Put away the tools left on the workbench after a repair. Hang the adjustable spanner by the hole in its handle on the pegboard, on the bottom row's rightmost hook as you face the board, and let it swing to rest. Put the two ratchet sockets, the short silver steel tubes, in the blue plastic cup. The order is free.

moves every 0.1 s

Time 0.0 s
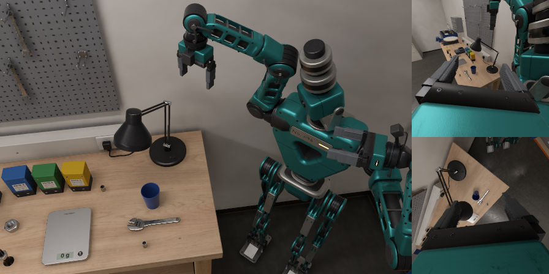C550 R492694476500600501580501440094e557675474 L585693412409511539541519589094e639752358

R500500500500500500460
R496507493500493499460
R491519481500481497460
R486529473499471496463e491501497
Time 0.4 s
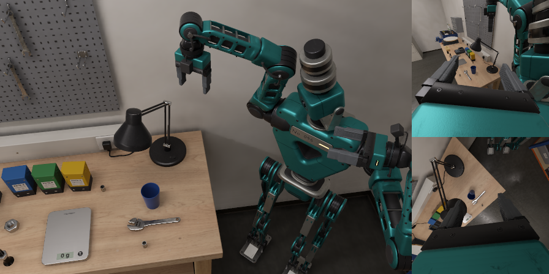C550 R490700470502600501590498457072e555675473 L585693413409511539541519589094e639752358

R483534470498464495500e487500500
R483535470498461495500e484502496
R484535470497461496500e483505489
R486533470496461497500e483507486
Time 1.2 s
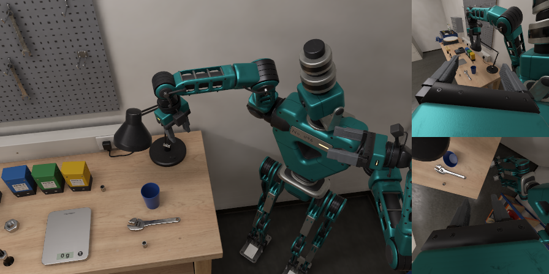C550 R478729446513599502571489569048e541680465 L585693412409511539541519589094e639752358

R489529480495461498500e485510487
R489529481495461498500e485511488
R490527484495462498500e486511489
R492526484494461497500e488512488
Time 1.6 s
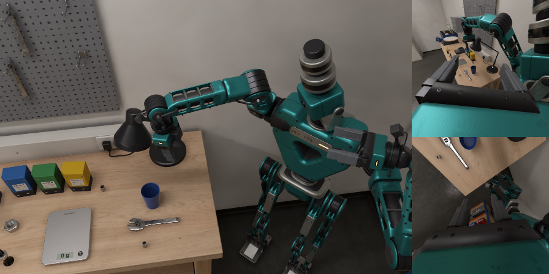C550 R473741438516599503519494598048e535685459 L585693412409511539541519589094e639752358

R493525484494461497500e489514486
R493525485494461498500e491515485
R493526486494461498500e491515487
R492526488494461498500e491516487
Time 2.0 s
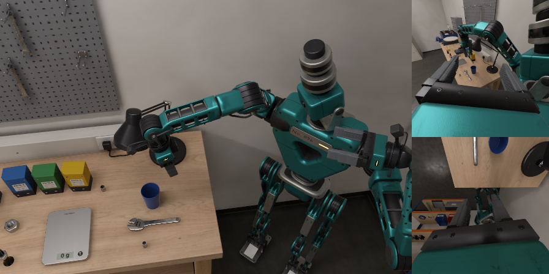C550 R470753431518598505460503592048e530691453 L585693412409511539541519589094e639752358

R492527489494461497500e491518485
R493527490494462497500e492516488
R495527491493462497500e493516489
R495526492493461497500e494516490
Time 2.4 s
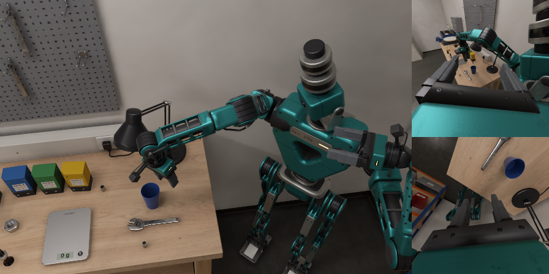C550 R467765427519598506416513553048e526699447 L585693412409511539541519589094e639752358

R494526492494461497500e493516491
R495526493494462497500e493517490
R495527494493462497500e493517491
R495527494493462496500e493518492
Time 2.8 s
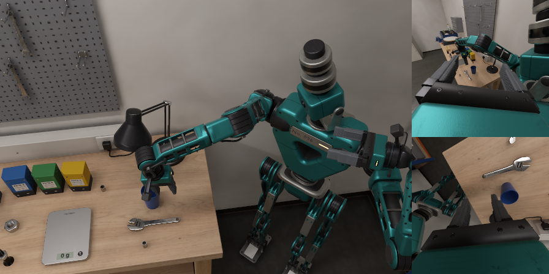C550 R465777424520598508402520496048e523707443 L585693412409511539541519589094e639752358

R495527496493462496500e491516494
R494528497493463496500e491517495
R495529498493463496500e491520493
R494529498492463495500e491520495
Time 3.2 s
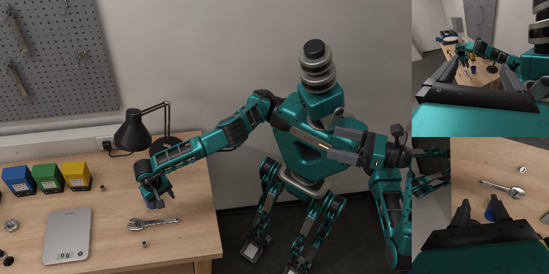C550 R462790422521597510423523441048e519715440 L585693412409511539541519589094e639752358

R494530498492463495500e490521496
R494531500491464495500e490522497
R493530501491465495500e489523498
R492531502490465495500
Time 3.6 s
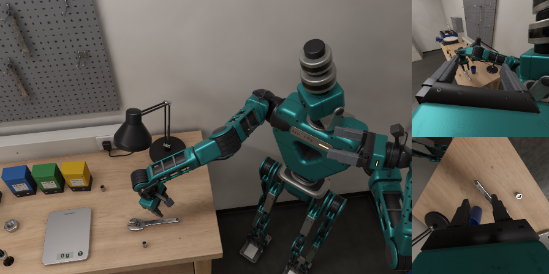C550 R460803422524597510467517407048e514725438 L585693412409511539541519589094e639752358

R493533502489466495500
R493531503489469495500
R493527504489474496500
R495518503492483497500e485507510
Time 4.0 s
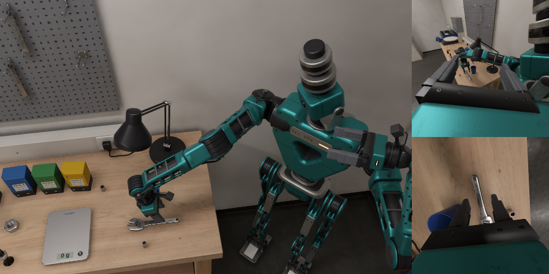C550 R457816423528596505510502401048e506732442 L585693412409511539541519589094e639752358

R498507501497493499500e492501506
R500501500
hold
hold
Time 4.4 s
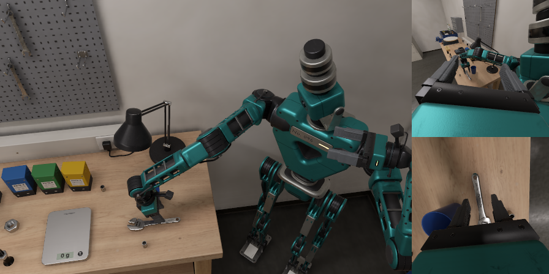C550 R456817424528596505514501401048e504732443 L585693412409511539541519589094e639752358

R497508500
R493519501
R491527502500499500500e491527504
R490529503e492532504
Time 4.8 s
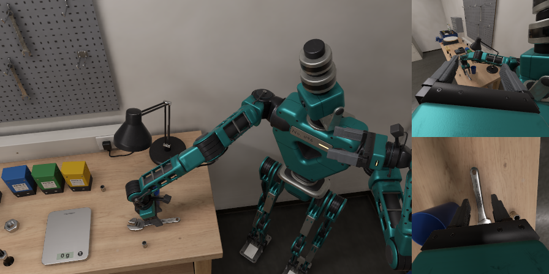C550 R453826424528596505515501401048e501740444 L584693412409511539541519589094e639752358

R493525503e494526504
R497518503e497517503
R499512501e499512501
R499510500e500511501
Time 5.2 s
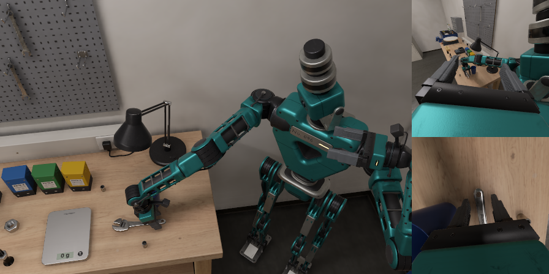C550 R452833425528596505515501401048e500749446 L585693412409511539541519589094e639752358

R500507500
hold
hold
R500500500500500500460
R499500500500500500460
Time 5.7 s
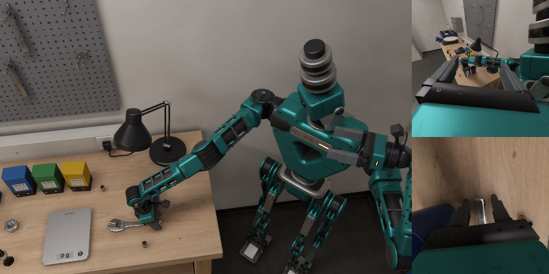C550 R452835425528596505515501401048e500751446 L585693412409511539541519589094e639752358

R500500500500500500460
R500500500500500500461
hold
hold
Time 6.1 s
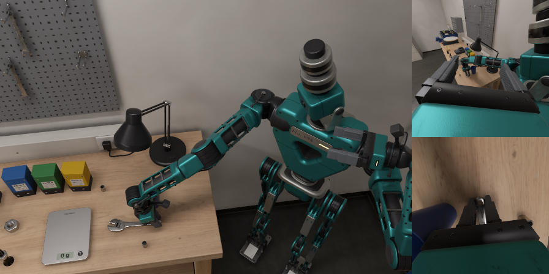C550 R452835425528596505515501401024e499751446 L585693412409511539541519589094e639752358

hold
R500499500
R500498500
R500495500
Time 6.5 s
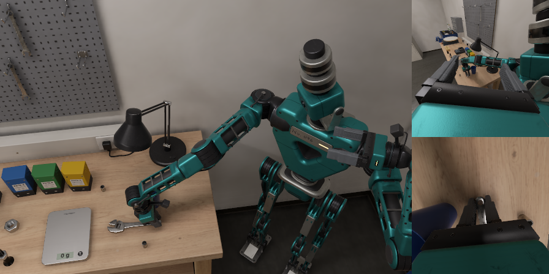C550 R452834425528596505515501401023e499750446 L584693412409511539541519589094e639752358

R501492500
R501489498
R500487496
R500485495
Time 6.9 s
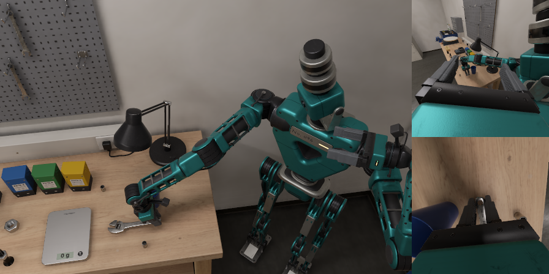C550 R452829424528596505514501401023e500747445 L584693412409511539541519589094e639752358

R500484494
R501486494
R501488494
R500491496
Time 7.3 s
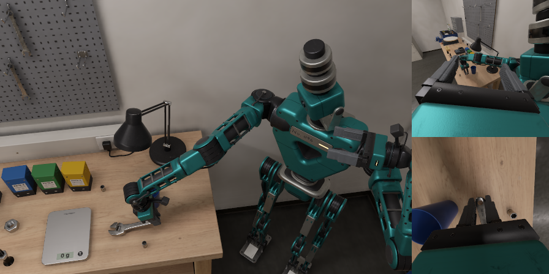C550 R452823422528596505514501401023e501744444 L584693412409511539541519589094e639752358

hold
hold
R502501500
R511506499500502500500
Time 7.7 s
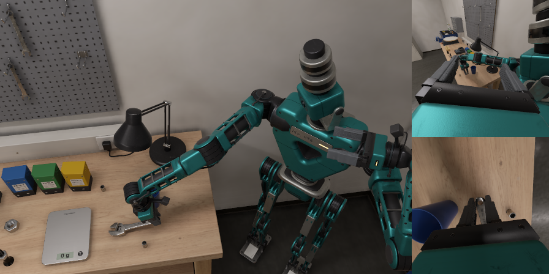C550 R453824421528596505514501401023e502743444 L584693412409511539541519589094e639752358

R522510499500504500500
R526512500500505499500
R525513501500505499500
R524513501500505499500e514491492
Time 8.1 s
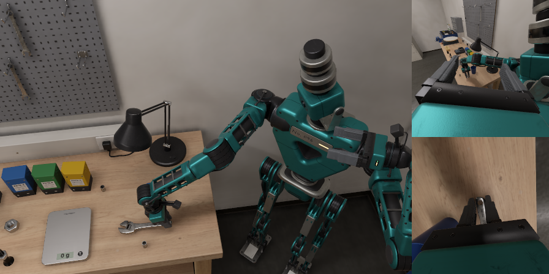C550 R464829421528596503507501400023e510740438 L584693412409511539541519589094e639752358

R524512501500505499500e512490494
R519509501e509495495
R512507500e504497498
R509506500e502498499
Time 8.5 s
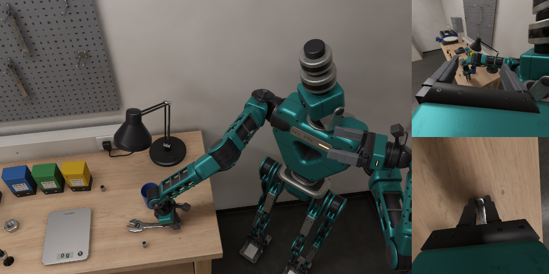C550 R471833422528596502503501400023e514737436 L585693412409511539541519589094e639752358

R508505500500501500521e502497499
R505503500e501497500
R502501500e498499501
hold
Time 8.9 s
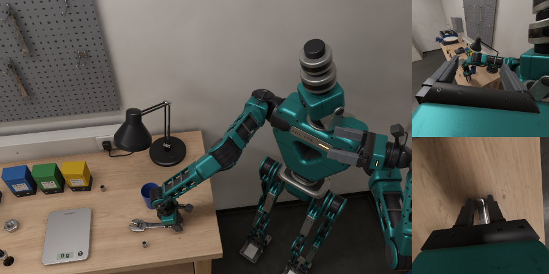C550 R473835422528596501502501400037e514736436 L585693412409511539541519589094e639752358

hold
hold
R499498500500500500504
R496492500
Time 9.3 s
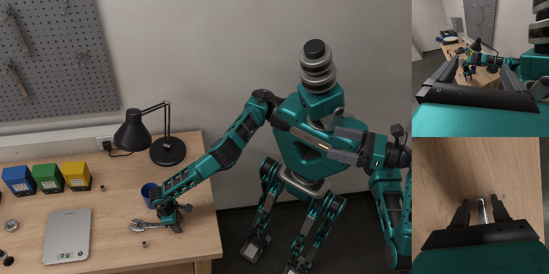C550 R473834422529596501502501400048e514736436 L585693412409511539541519589094e639752358

R492486500
R485486500
R479489499e490507505
R475491500e488513506
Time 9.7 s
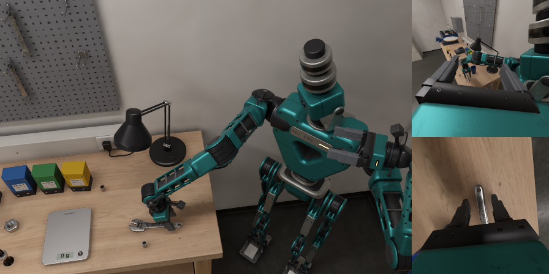C550 R465828421528596501502501400048e511736438 L585693412409511539541519589094e639752358

R476492499
R485494500
hold
R500500500
hold
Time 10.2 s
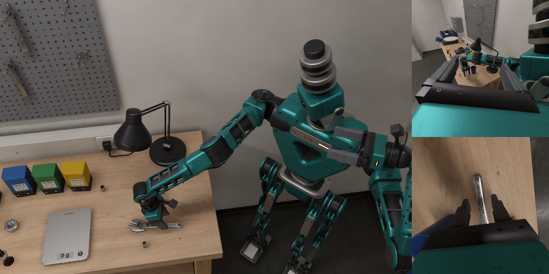C550 R460826421529596501502501400048e507739440 L585693412409511539541519589094e639752358

hold
R500500500
R494504500
R484512499e489525507
R482516500
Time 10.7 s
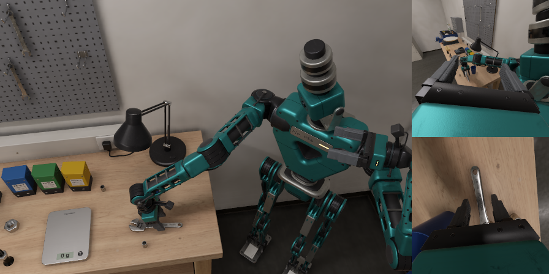C550 R456829421529596502502501400048e504744442 L585693412409511539541519589094e639752358

R489514500
R494510500
R498509500
R500507500
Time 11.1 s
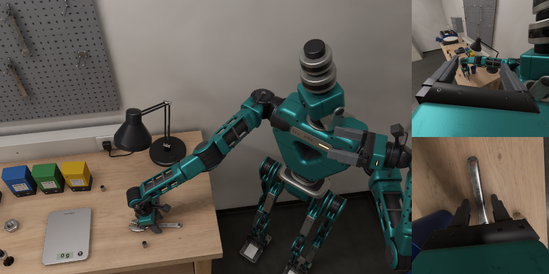C550 R453834421529596501502501400048e501751445 L585693412409511539541519589094e639752358

R500503500
R500501500
R500500500500499500460
R500500500500499500460
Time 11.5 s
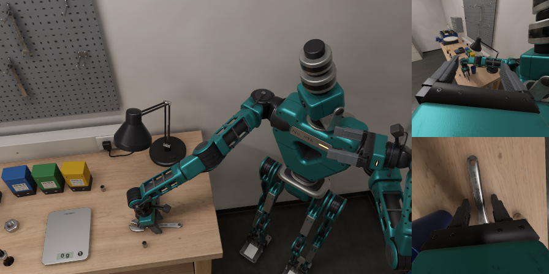C550 R453834421529596501503501400047e501751445 L585693412409511539541519589094e639752358

R500500500500500500460
R500500500500500500460
R500500500500500500467
hold
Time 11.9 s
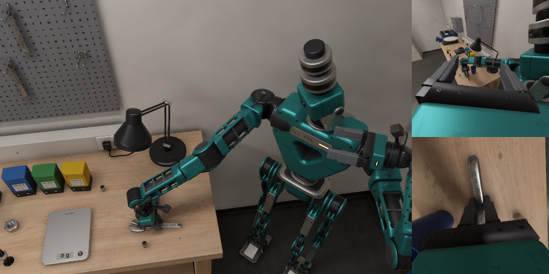C550 R453834421529596501503501400021e501751445 L585693412409511539541519589094e639752358

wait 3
R500499500
R500497500
R500493500
R500490499
